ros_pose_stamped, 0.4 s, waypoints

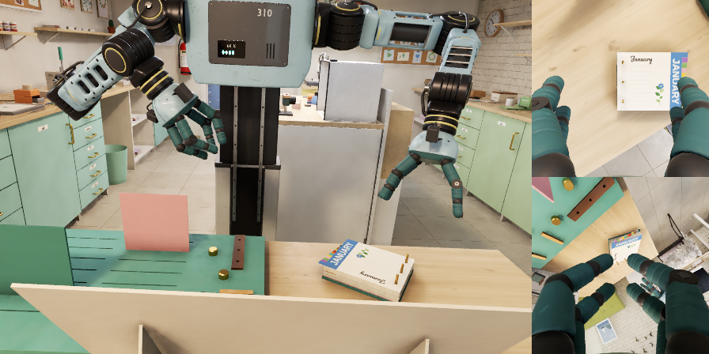R 371 -57 257, -3 65 -76, -80 44 41, 13, tips 18 -15 131, 19 15 131, -19 14 131, -19 -14 131. L 426 348 180, 36 -23 -91, -54 -84 0, 112, tips 18 66 131, 19 -66 131, -19 -66 131, -19 66 131. Base. Camera 1062 40 441, -94 2 -33, 0 100 4
right_pose: {position: {x: 0.3705, y: -0.0573, z: 0.2573}, orientation: {x: -0.423, y: 0.836, z: 0.318, w: 0.143}}
right_gripper: {position: 0.0131}
right_thumb: {thumb_x: 0.0185, thumb_y: -0.0146, thumb_z: 0.1307}
right_index: {index_x: 0.0186, index_y: 0.0148, index_z: 0.1308}
right_middle: {middle_x: -0.0186, middle_y: 0.0145, middle_z: 0.1306}
right_ring: {ring_x: -0.0186, ring_y: -0.0143, ring_z: 0.1310}
left_pose: {position: {x: 0.4264, y: 0.3476, z: 0.1800}, orientation: {x: 0.936, y: -0.276, z: 0.208, w: 0.061}}
left_gripper: {position: 0.1117}
left_thumb: {thumb_x: 0.0184, thumb_y: 0.0663, thumb_z: 0.1314}
left_index: {index_x: 0.0186, index_y: -0.0657, index_z: 0.1311}
left_middle: {middle_x: -0.0186, middle_y: -0.0659, middle_z: 0.1310}
left_ring: {ring_x: -0.0186, ring_y: 0.0663, ring_z: 0.1309}
base: {forward: 0.0000, left: 0.0000, turn_left: 0.000}

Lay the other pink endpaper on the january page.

right_pose: {position: {x: 0.3790, y: -0.1403, z: 0.2526}, orientation: {x: -0.604, y: 0.773, z: 0.176, w: 0.085}}
right_gripper: {position: 0.0134}
right_thumb: {thumb_x: 0.0185, thumb_y: -0.0141, thumb_z: 0.1306}
right_index: {index_x: 0.0186, index_y: 0.0150, index_z: 0.1309}
right_middle: {middle_x: -0.0186, middle_y: 0.0142, middle_z: 0.1305}
right_ring: {ring_x: -0.0186, ring_y: -0.0142, ring_z: 0.1311}
left_pose: {position: {x: 0.4264, y: 0.3475, z: 0.1801}, orientation: {x: 0.936, y: -0.276, z: 0.208, w: 0.062}}
left_thumb: {thumb_x: 0.0184, thumb_y: 0.0659, thumb_z: 0.1316}
left_index: {index_x: 0.0186, index_y: -0.0661, index_z: 0.1310}
left_middle: {middle_x: -0.0186, middle_y: -0.0658, middle_z: 0.1306}
left_ring: {ring_x: -0.0186, ring_y: 0.0659, ring_z: 0.1308}
base: {forward: 0.0001, left: -0.0002, turn_left: 0.000}
